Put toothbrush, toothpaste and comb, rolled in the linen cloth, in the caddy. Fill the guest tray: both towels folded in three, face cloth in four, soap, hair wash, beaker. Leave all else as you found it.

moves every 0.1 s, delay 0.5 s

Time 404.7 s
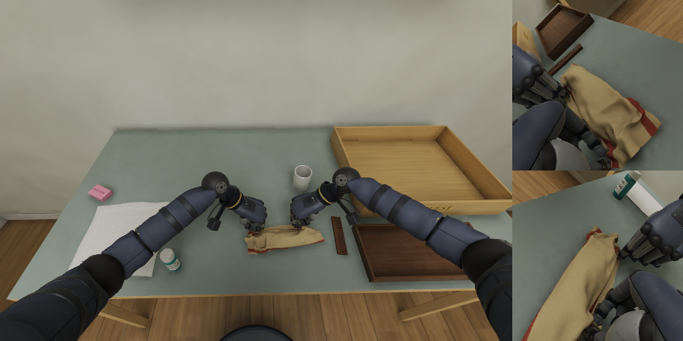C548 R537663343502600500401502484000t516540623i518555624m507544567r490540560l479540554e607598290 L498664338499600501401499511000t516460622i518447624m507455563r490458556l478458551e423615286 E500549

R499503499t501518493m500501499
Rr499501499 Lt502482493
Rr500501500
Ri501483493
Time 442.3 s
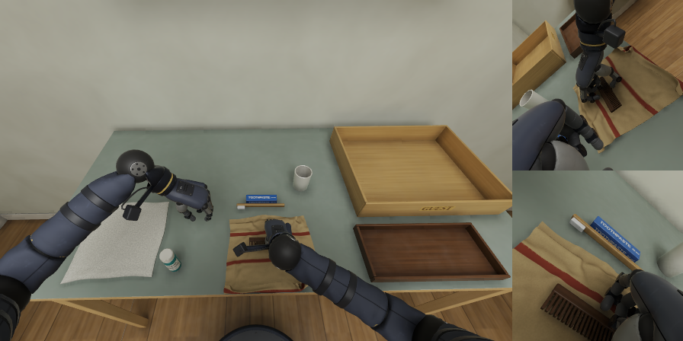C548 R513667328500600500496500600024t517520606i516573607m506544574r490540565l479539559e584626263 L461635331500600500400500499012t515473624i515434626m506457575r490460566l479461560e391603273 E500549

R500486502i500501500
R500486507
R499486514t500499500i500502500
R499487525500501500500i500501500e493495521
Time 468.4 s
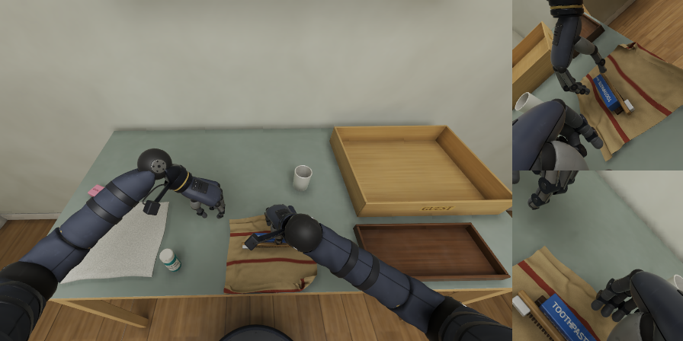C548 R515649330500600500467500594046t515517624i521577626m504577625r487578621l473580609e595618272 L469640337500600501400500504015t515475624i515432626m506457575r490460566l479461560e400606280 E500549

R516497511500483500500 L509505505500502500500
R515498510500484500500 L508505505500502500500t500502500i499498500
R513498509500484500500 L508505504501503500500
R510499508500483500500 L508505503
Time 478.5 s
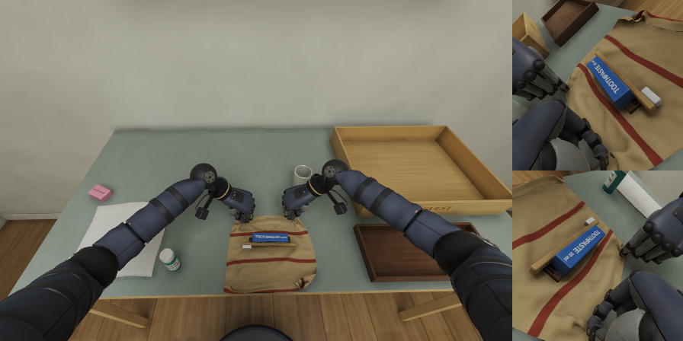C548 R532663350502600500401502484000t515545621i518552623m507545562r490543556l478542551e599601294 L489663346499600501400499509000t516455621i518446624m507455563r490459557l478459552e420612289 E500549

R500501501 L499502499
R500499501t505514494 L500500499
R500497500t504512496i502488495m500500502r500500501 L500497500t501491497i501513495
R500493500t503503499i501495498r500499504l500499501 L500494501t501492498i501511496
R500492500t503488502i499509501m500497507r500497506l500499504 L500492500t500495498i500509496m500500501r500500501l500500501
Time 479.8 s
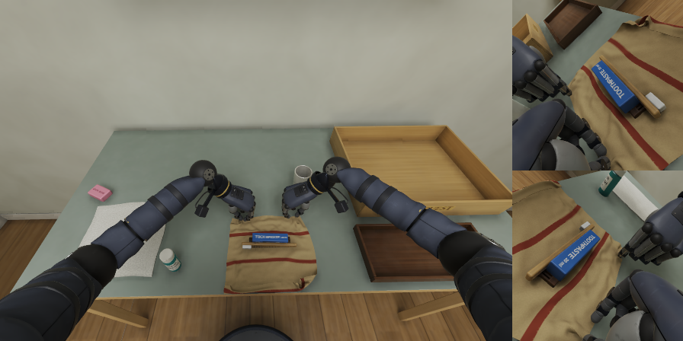C548 R531660350501600500401501486012t515528624i515565626m506544570r490541563l479539558e600600294 L490660346499600501400499508005t516467624i516438625m507457570r490460561l478460555e419612289 E500549

Rm500500502r500500501 Lr500500502
Lm500500502l500500501
hold
hold
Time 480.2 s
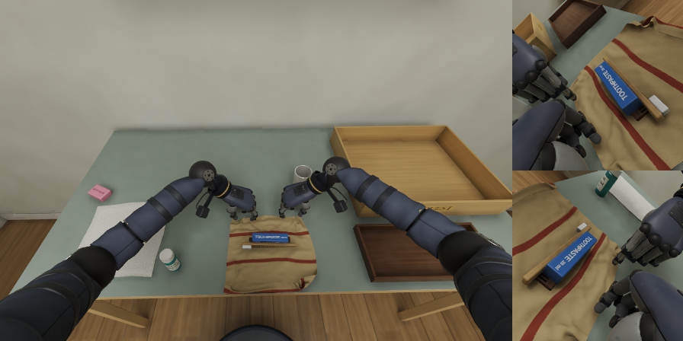C548 R531659350501600500401500487030t515516624i515578626m506544572r490541565l478540559e600600294 L490660346500600501400500506028t515483625i515423625m507456572r490459564l479460558e419612288 E500549

Ll501501500
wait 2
R500501500500501500500t500501500 L500501500t500499500i500501500
R500502500i500498500 L500503500500499500500
R500504499500502500500t500506499i500494499m500500499r500500499l500500499 L499504500500497500500t500494500i500505500m500500499r500500499
R499505498500502500500t500501500i500499500m499500500r500499500l500499500 L498505500500496500500t500499500i500501500m499500500r500501500
R499506499500502500500t500501500m500500501 L498505500500497500500t500495499i500505499m500500499
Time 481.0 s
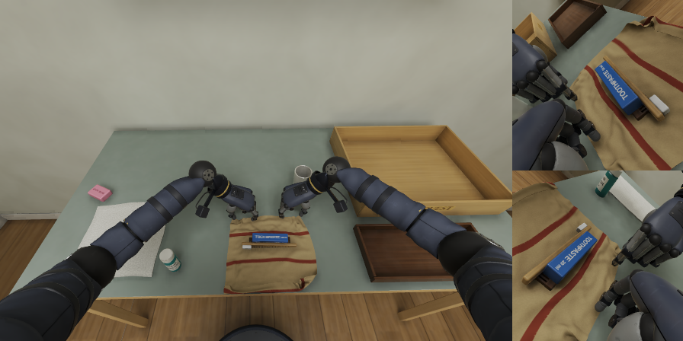C548 R530659350501600500401500487031t515515624i515578626m506544574r490540566l478540559e600600294 L490660346500600501400500506031t515485624i515422625m506457574r490459566l479461559e419612288 E500549

R499505500i500502500m500500501r500500501 L500506500t500501500i500499500m500500501r500500501
R500504500 L500505501500499500500
R500503500 L500504500
Lt500502500
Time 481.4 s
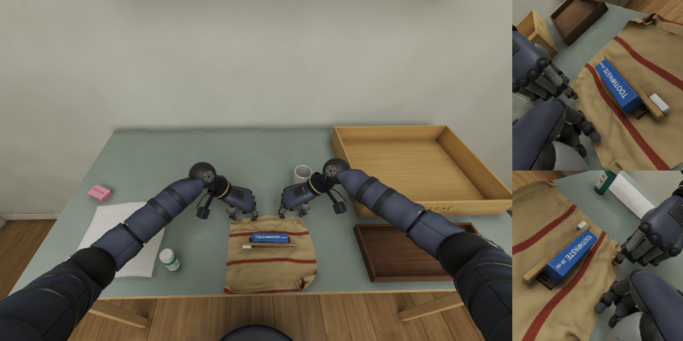C548 R530661349501600499401501490026t515519624i515575625m506544574r490540566l478539559e600601293 L490662346500600501400500503026t515481624i515425625m506457574r490460565l479461559e418612287 E500549

hold
Rt500499500 Lt500502500
hold
Rt501500500 Lt500500501
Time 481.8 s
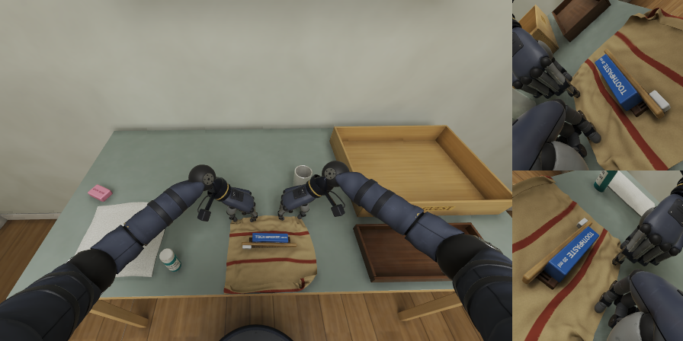C548 R530663349500600499400500491027t515518624i515576625m506543575r490540566l478539560e599602293 L490663346500600501400500501026t515481624i515424625m506457575r490460566l479461559e419613287 E500549

R500502500t501507500i501494500m500500499r500500499 L500502500t500495500i500506500m500500499r500500499
R499502500t501514498i501487498m500500497r500500497l501501498 L501502500t501489498i501511498m500500497r500500497l500499498
R498502500t501521496i502480496l501501497 Lt501481496i502519496l501500497
R498501500t501520495i502480495m500500497r500500497 L501502500t501481495i502518495m500500497r500500497l501500497
Rt501512497i501489497m500500497r500500497l501500498 L502501499t501488498i501510498m500500497r500500497l501500498
R499500500t500503500i500497500l500500498 L502500499t500497500i500502500l500500498
R498500500t499496502i499504502m500500499r500500499l500500499 L502500500t499504502i499496502m500500499r500500499l500499500
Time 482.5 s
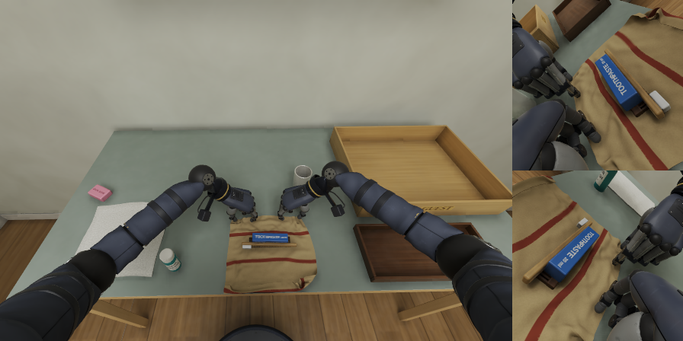C548 R530663350500600500400500491024t515520624i515574625m506543574r490540566l478539559e599602293 L490663346500600501400500501023t515480624i515427625m506457574r490460566l479461559e419613287 E500549

Rt499491503i498508503m500500502r500500502l500500502 L502500500t499509503i498492503m500500502r500500502l500500502
R498499500t499487503i498511503m500499504r500501504l500500502 L502500500t499512503i498489503m500499503l500500504
Rt500491502i499508502 L502500500t499509503i498492503m500499503
R498500500t500493502i499506502m500500502r500500502l500500502 L502501500t500507502i499493502m500500502r500500502
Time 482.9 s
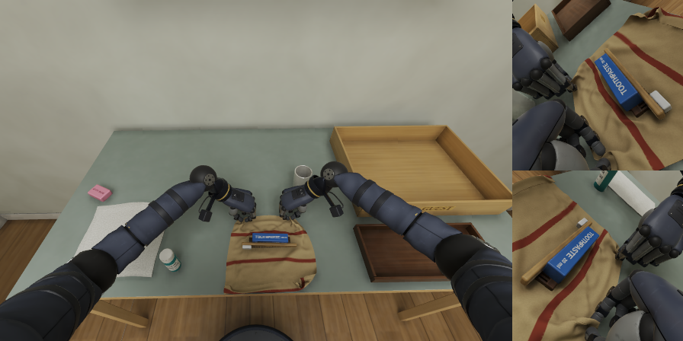C548 R529663349501600499400500491000t516540620i517555621m506543570r490540562l479540556e599602293 L490664346500600500400500501000t516461620i517445621m506457570r490460562l479461556e419613287 E500549

R498501500t500499501i500501501m500501501 L502502500t500500501i499497501m500501502r500500503l500500501
R498501500t500507499i500497499 Lt501493499i501504499m500500501r500500501
Rt501514497i501490497m500500498r500500498l501500499 L502503500t501487497i501509497m500500497r500499498l500500498
R498502500t501520494i502484495m500500497r500500497l501500497 Lt501483495i502514496r500500497
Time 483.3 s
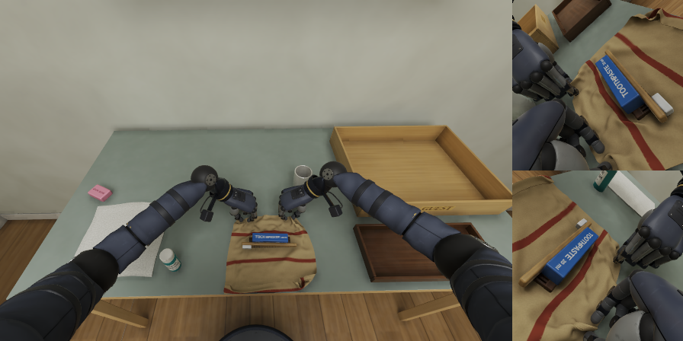C548 R529663349501600499400500491008t515530623i515564624m506543572r490540564l479540557e599602293 L491663346500600501400500501008t515470623i516437624m506456572r490460563l479461558e420613288 E500549

R497501500t502518494i503484495m500500497 L502502500t501483494i502514495m500500497r500500497l501500497
Rt501512496i502489496m500500497r500500497l500500498 L502501500t501487495i502511496m500500497r500500497l501499497
R498499500t501511496m500500497r500500497l500500498 Lt501488496i502511496m500500497
Rt501512496i501489496m500500497l500500498 L501500500m500500497r499500497l500500498
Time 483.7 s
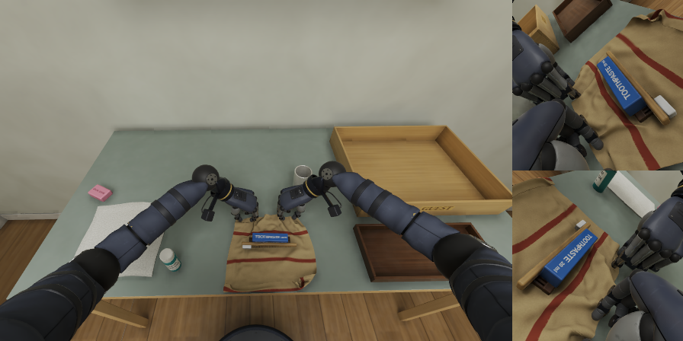C548 R528663349501600499400501491008t515531624i516564625m506543574r490540566l478539559e598602294 L492663346500600501400500501008t515470624i516436625m507456574r490460565l479461559e421613288 E500549

R498500500t501512495i502488495m500500497r500500497l501501498 L502500500t501487495i502512495m500500497r499500497l500500498
Rt501513495i502487495m500500497l500501498 Li502513495m500500497l500500498
R498500499m500500497r500501497l500501498 L502501500t501486495m500500497r500499498l500499498
Rm500500497l500501498 L502501500r500499498l500499498
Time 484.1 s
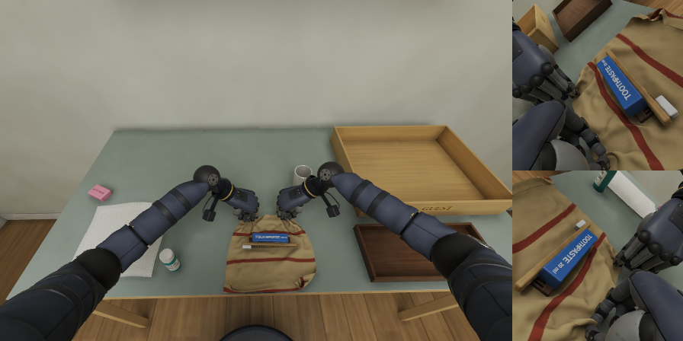C548 R527663349501600499400501491000t516542621i517555623m507543570r490540562l479540556e598602294 L493664346500600500400500501000t516459621i517445623m507456569r491460561l479460556e421613288 E500549

R498500500i503487495m500501498 L502501500i503514495m500499498
R498500500t501514495m500501498r499501499l500501499 L502501500t502485494r500499499l500499499
Ri502486494m500501499 L502501500i502515494r500498499
R499500500r499501499 Lt501484494
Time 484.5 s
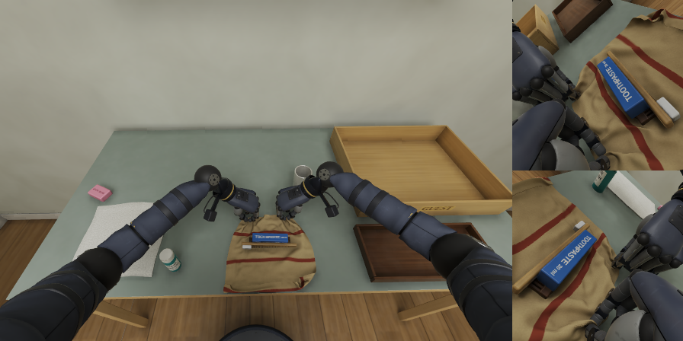C548 R526663349501600499400500491000t517542622i517555623m507544566r491540559l479541553e597602294 L493664346500600500400500501000t516459622i516445623m507456565r490460558l479460553e422613288 E500549

Rt501514494i501484493r500501499
Rr500502499 Li503515494
hold
Rt502515494 Lt502483493
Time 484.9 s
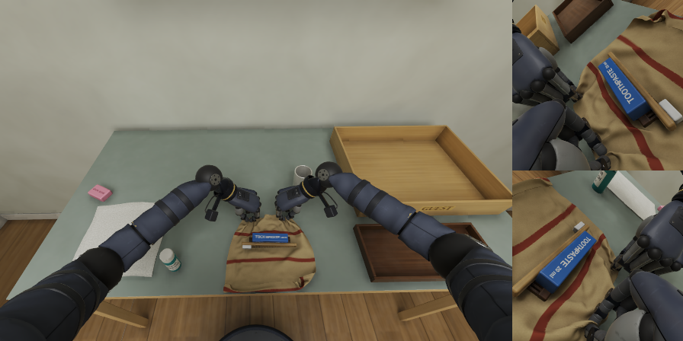C548 R525663349501600499400500491000t517543622i518555624m507545563r490541557l478542551e597602294 L494663346500600501400500501000t517459623i518445624m507455563r490459556l478459551e422613288 E500549

Li502516493
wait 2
R501499501 L499500501
R502498502 L498498502
R503496502 L498497504
R503496503 L498496506
R502497507 L497496509
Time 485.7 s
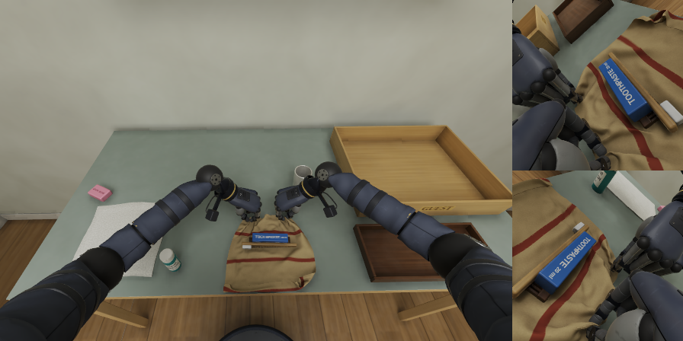C548 R525663349501600499400500491000t515543623i516555624m507545563r490543556l478542551e597602294 L495663346500600501400500501000t516459623i516445624m507455563r490457556l478458551e422613288 E500549

R502498511 L496498513
R502499514 L498499514
R501499513 L499499513
R500498509 L499498509
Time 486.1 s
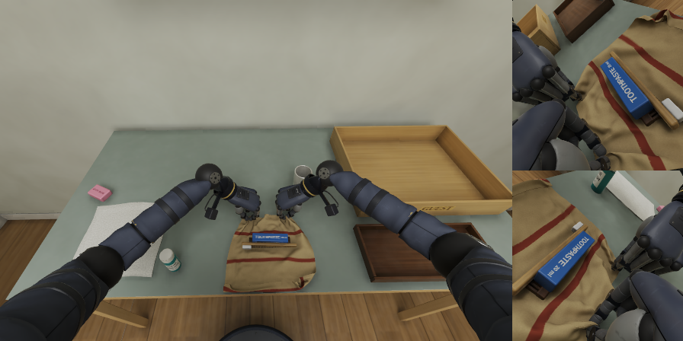C548 R526662350501600499400500491000t515543623i516555624m507545563r490543556l478542551e597602294 L494662348500600500400500501000t516459623i516445624m507455563r490457556l478458551e422613289 E500549

R501496504 L499496504
R500493499 L500492499
R500490496 L500489497
R501490495e509494498 L499489495
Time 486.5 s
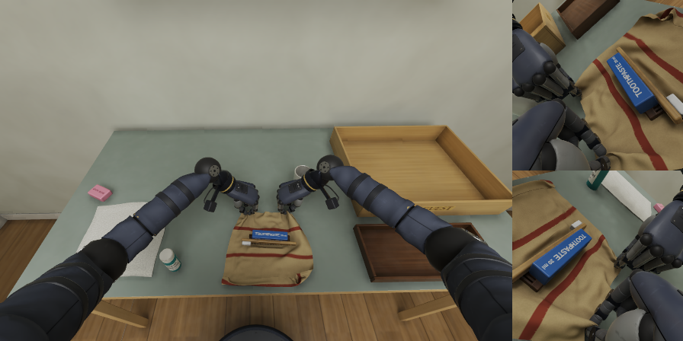C548 R527661355500600499400500491000t515543623i516554624m507545563r490543556l478542551e594601297 L493662353500600500400500501000t516459623i516445624m507455563r490457556l478458551e424611292 E500549

R501490495 L499489495
R500491495 L500492495
R500494496 L501494496
hold
